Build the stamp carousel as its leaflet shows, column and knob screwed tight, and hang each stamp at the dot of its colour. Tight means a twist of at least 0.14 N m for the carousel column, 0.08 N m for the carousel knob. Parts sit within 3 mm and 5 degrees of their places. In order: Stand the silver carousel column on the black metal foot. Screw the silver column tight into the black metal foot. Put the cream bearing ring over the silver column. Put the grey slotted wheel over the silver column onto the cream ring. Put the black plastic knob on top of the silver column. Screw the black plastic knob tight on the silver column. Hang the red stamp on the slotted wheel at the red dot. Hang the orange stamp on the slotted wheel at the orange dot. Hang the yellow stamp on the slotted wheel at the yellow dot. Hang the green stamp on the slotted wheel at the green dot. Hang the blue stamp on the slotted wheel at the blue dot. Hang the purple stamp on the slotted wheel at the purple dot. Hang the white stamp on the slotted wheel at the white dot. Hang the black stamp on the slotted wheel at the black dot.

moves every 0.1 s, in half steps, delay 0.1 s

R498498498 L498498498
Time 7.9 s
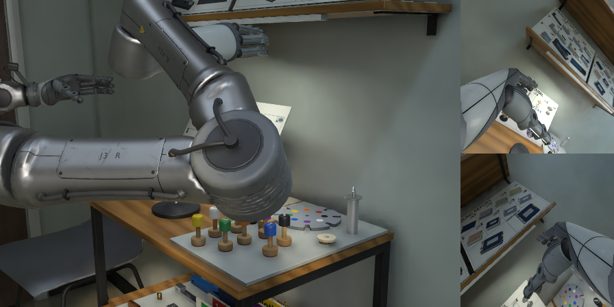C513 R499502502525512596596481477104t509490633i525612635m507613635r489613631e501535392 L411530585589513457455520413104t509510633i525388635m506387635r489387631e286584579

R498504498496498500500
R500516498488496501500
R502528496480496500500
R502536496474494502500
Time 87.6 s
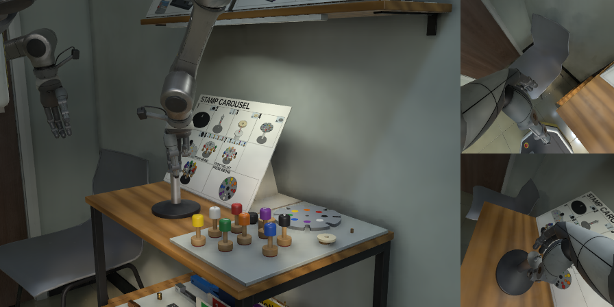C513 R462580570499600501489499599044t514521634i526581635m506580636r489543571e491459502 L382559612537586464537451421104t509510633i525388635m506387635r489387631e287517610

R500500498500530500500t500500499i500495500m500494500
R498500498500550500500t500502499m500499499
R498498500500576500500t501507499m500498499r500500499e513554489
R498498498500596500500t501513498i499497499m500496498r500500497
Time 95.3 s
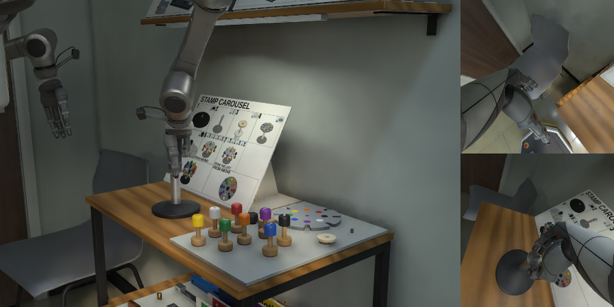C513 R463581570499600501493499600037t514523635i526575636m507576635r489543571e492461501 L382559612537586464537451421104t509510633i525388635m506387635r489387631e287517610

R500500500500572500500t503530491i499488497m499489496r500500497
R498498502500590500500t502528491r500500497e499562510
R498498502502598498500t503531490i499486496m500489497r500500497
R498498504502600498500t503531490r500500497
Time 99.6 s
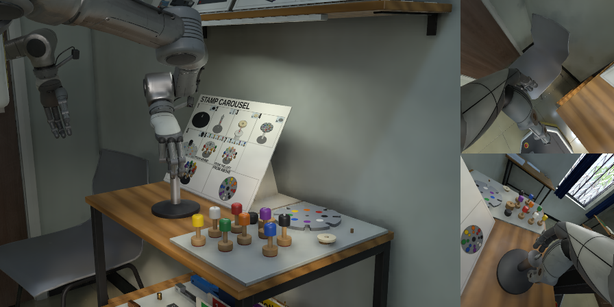C513 R462581568502600499528498404051t513517633i526584635m507584635r489543569e472498520 L382559612537586464537451421104t509510633i525388635m506387635r489387631e288517610

R501458494502498500500e512468499
R515444485504496496500e527444490
R546460462511490487500e549442472
R572482442516486479500
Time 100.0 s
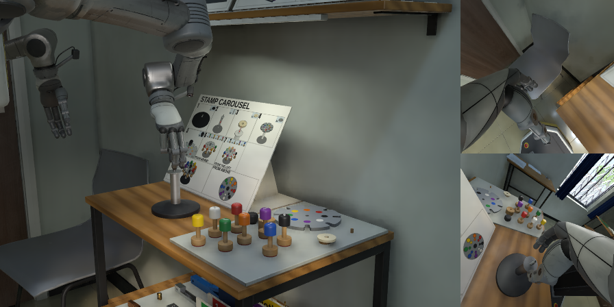C513 R465573567504600502531500405050t513517634i525584635m506584636r489543571e475491518 L382559612537586464537451421104t509510633i525388635m506387635r489387631e288517610

R583498431518484478500
R587506430518482478500
R587510430518482478500
R587508430516482479500
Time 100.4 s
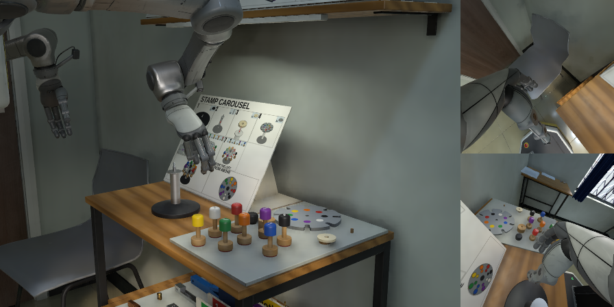C513 R483574553520596518543507410050t513517634i525584635m506584636r489543571e490482505 L382559612537586464537451421104t509510633i525388635m506387635r489387631e288517610

R589506432509482485500e547488424
R590506434503484492500
R592508436496484498500
R592506436489482505500
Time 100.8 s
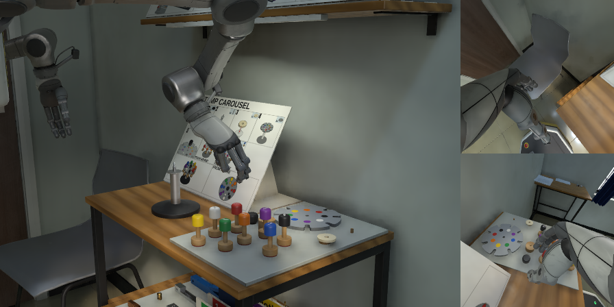C513 R503575540525593526556508417050t513517634i525584635m506584636r489543571e500477488 L382559612537586464537451421104t509510633i525388635m506387635r489387631e287517610

R592504436481482512500
R592504438476482516500
R592508438474482516500
R590510440474484516500
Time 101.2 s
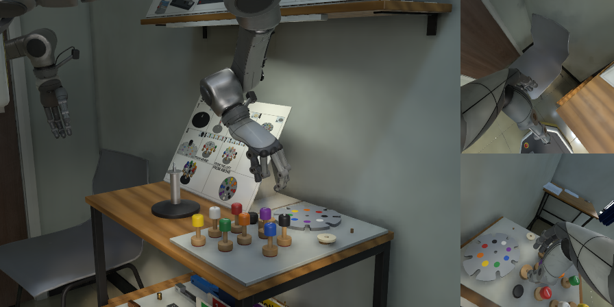C513 R523577526513598515566503425050t513517634i525584635m506584636r489543571e506474474 L382559612537586464537451421104t509510633i525388635m506387635r489387631e287517609

R590518440479484514500
R584524443485484511500
R573528448489484505500
R558526457494486501500
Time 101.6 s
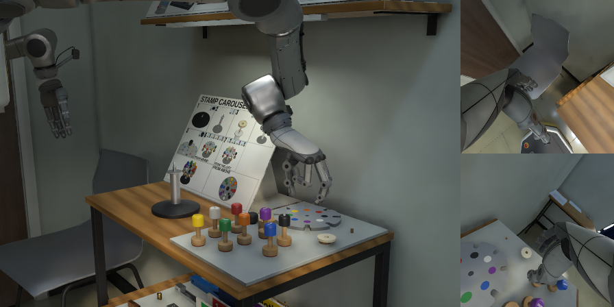C513 R541582514502600501574499433050t513517634i525584635m506584636r489543571e508476466 L382559612537586464537451421104t509510633i525388635m506387635r489387631e287517609

R545526464498490500500
R530520475
R513510487
R502500496502498498500
